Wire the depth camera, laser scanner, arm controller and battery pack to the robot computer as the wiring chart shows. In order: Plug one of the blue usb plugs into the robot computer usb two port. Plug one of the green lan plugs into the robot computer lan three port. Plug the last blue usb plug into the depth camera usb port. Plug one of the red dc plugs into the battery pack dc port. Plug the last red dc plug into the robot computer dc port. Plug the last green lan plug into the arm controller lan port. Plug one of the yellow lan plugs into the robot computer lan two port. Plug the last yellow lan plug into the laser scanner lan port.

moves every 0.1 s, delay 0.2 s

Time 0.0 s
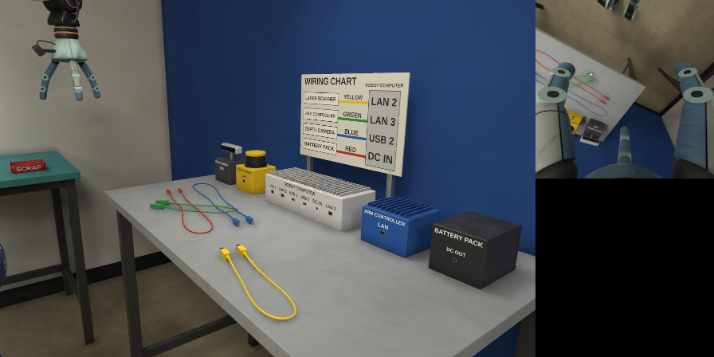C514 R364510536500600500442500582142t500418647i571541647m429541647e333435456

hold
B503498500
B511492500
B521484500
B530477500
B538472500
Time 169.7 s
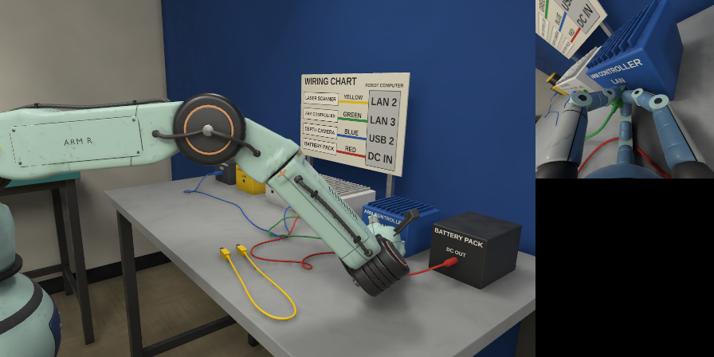C514 R565585459529518594531591473005t500486645i503502643m489509646e481518399

R493501502499511501500t500494501m494501501
R492501501499512500500m494501501
R492501501500512500500t500499500i502501500
R493501501500510500500
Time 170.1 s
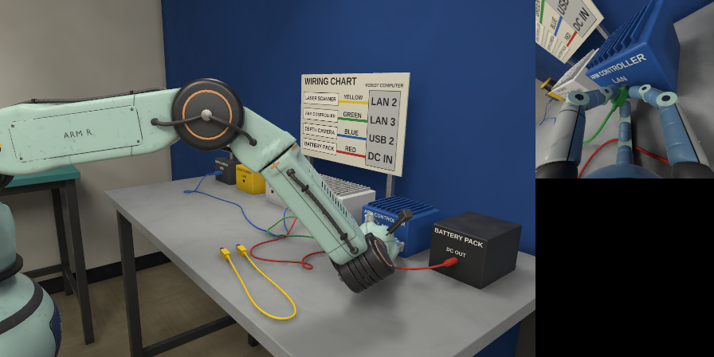C514 R563585459538518591528591470020t500481647i515509646m485509646e480511402

R496501501500506500500t500501500m496502501
hold
hold
Rt500505500i496497500m503499500
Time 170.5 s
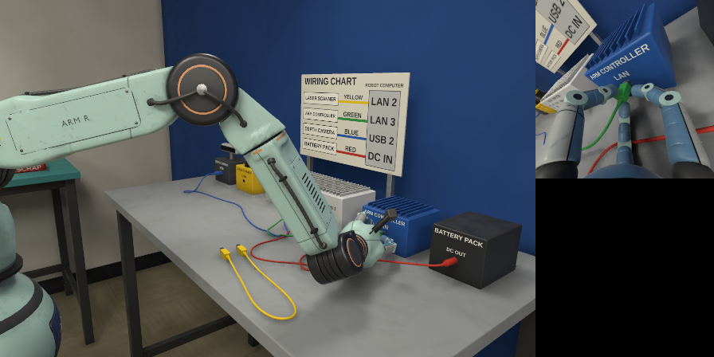C514 R561585459550519585524591466023t500480647i517510646m483509646e478504405

Rt500505500m504498500
Rt500505500i496498500m505498500
Rt500500499i496498500m501500500
Rt500500499i496498500m499500499
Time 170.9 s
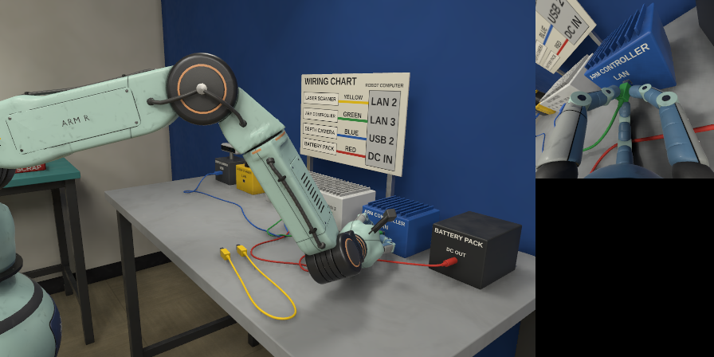C514 R561585459550519584523591466016t500484647i513508647m486509647e477504405

Ri496497500
Rt500504498i495497497m506496497
Rt500512494i486492490m516490491
Rt500520490i478487483m524485484
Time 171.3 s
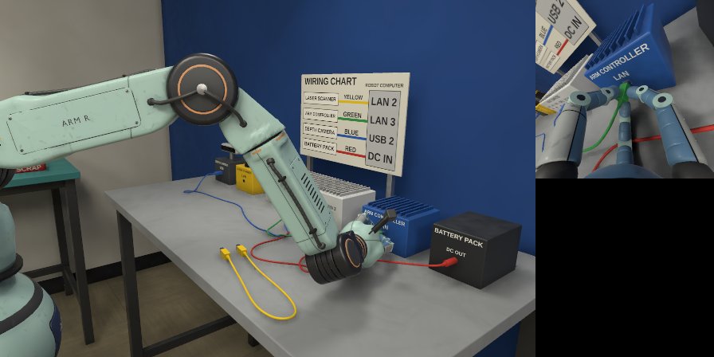C514 R561585459550519584523591466014t500484646i510506647m486509646e477504405

Rt500521489i477487482m525485482
Rm523485483
hold
hold
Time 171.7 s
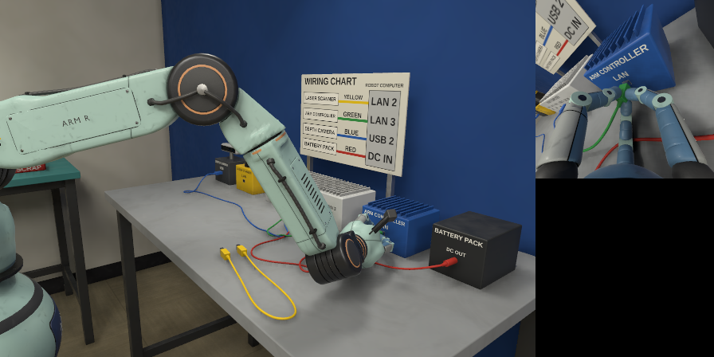C514 R561585459551518584523591466008t500486646i508505645m491509645e478504405

R502501502
R506501503
R508501505
R508501506
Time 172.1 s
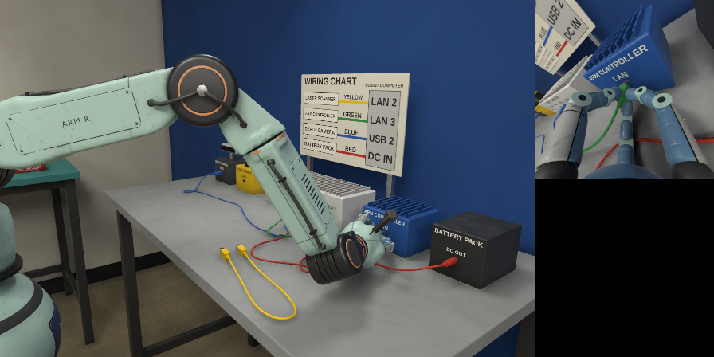C514 R562585459551518584523591466008t500486646i508505645m491509645e478504405

hold
R505501506
R505501506
R505501507
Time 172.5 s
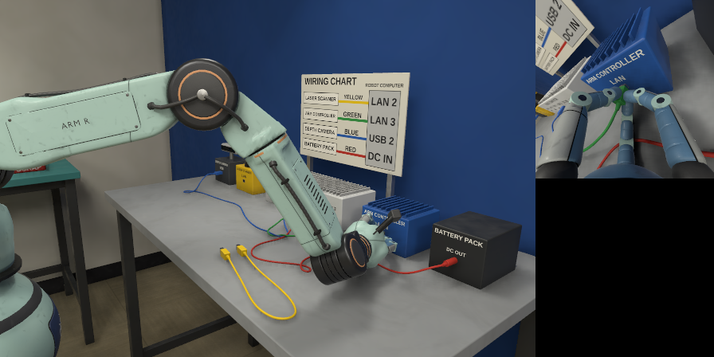C514 R563585459550518584523591466005t500486645i505504643m492509645e478506405

Ri482489486
R503501506
R503501506
R504501506
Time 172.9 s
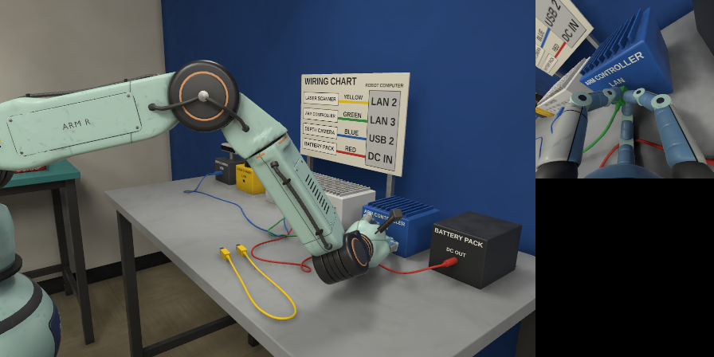C514 R564585460551518584523591466005t500486645i504504643m492510645e478506405

hold
R504501507
hold
R504501507
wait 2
R500501503
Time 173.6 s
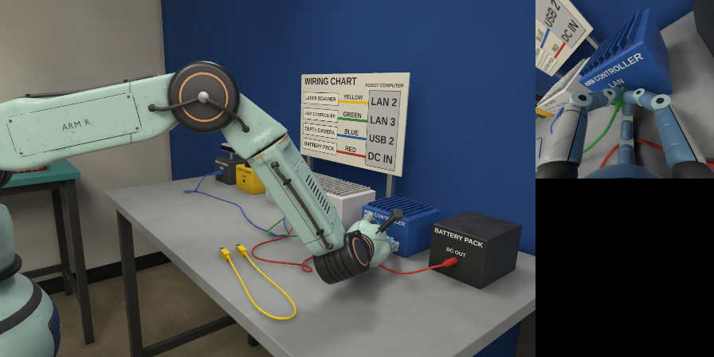C514 R565585460551518584523591466005t500487645i503504642m492510645e478507405

R499501504
R498502503
R497502503
hold
hold
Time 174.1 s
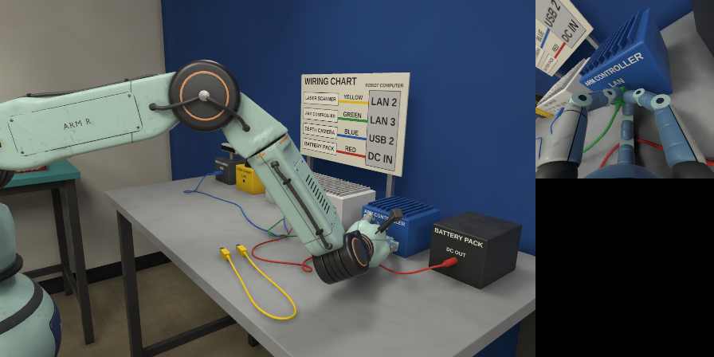C514 R564585460551518584523591466005t500487645i504504643m493510645e478506405

R500500500500500500500
hold
hold
hold
